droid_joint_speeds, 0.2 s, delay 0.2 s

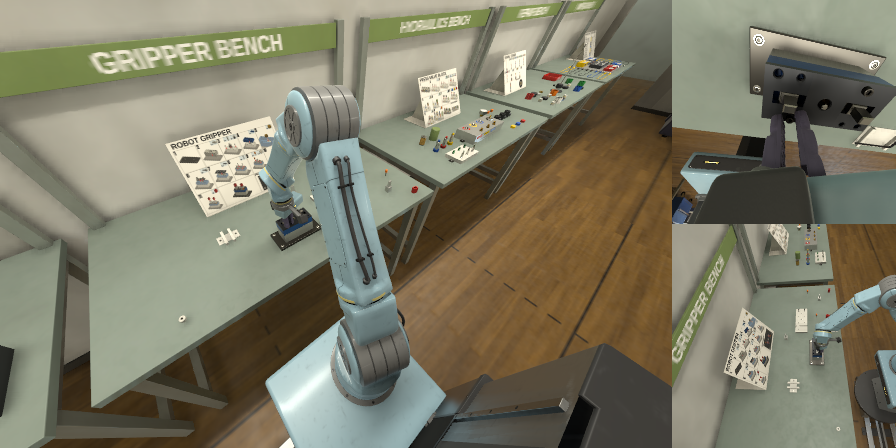R joints 18 31 13 111 -23 45 -33, 525 -65 97, 0 0 -100, 38 -92 0, 12. Torso joints 458. Base. Camera 3 135 665, 54 -42 -73, -62 -78 0

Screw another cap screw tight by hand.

[-0.19, -0.03, -0.24, -0.01, 0.21, -0.03, 0.66, 1.00, 0.000, 0.000, 0.000, 0.00]
